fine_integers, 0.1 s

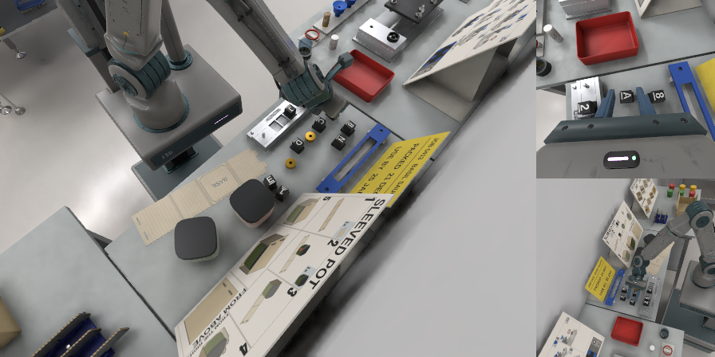R 415 350 63, 1 65 -76, 100 -1 0, 38. Camera 676 -112 670, -31 27 -91, 65 76 1
41528,34986,6257,-18199,-18042,-6740,3775

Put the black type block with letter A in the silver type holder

41498,35095,5544,-18198,-18045,-6741,3775
